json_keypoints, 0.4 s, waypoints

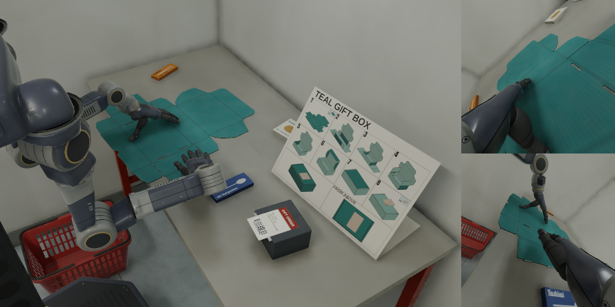R 441 -107 827, 9 24 -97, 36 90 26, 28, tips 55 104 74, 26 141 101, 4 153 102, -18 145 97, -40 123 85. L 488 211 798, 0 0 -100, -100 6 0, 96, tips 15 37 105, 26 -141 100, 2 -150 105, -17 -142 101, -31 -125 83. Base. Camera -60 -914 1774, 47 59 -66, 78 -62 0
{"right": {"points": [429.7, -136.5, 942.5, 432.4, -129.1, 820.4, 449.8, -85.9, 832.9], "thumb": [55.0, 103.8, 74.2], "index": [26.1, 140.5, 100.7], "middle": [4.4, 153.4, 102.1], "ring": [-17.8, 144.7, 97.2], "little": [-40.2, 123.2, 85.1]}, "left": {"points": [488.2, 210.8, 918.2, 430.0, 214.5, 798.3, 545.8, 207.3, 798.0], "thumb": [15.2, 37.3, 105.0], "index": [26.4, -141.0, 100.1], "middle": [2.3, -150.3, 104.6], "ring": [-17.2, -141.5, 100.7], "little": [-30.7, -125.2, 83.1]}, "base": [0.0, 0.0, 0.000]}

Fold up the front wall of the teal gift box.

{"right": {"points": [370.4, -97.5, 941.5, 375.5, -88.6, 819.5, 397.0, -47.2, 833.1], "thumb": [54.9, 103.8, 74.2], "index": [27.1, 143.0, 97.3], "middle": [4.5, 152.8, 102.3], "ring": [-17.5, 144.6, 97.9], "little": [-39.5, 122.8, 85.8]}, "left": {"points": [487.9, 211.9, 934.8, 431.2, 220.6, 814.5, 545.6, 201.5, 815.1], "thumb": [14.9, 36.4, 105.1], "index": [22.2, -136.5, 101.9], "middle": [3.7, -139.0, 104.0], "ring": [-13.7, -138.5, 99.7], "little": [-30.5, -125.3, 83.0]}, "base": [0.1, 0.0, 0.000]}
